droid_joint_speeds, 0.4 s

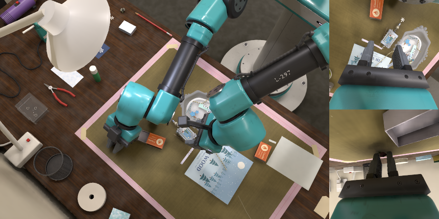R joints -9 89 26 -34 34 20, 969 -87 22, 60 6 -80, -9 100 0, 16. L joints -9 60 70 9 38 116, 792 75 102, 21 -45 -87, -90 -43 0, 47. Camera 1017 180 899, -25 -26 -93, -71 70 0

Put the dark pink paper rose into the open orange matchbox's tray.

[-0.01, -0.14, 0.23, -0.01, -0.07, -0.02, 0.84, 0.00, 0.00, 0.00, 0.00, 0.00, 0.00, 0.50]
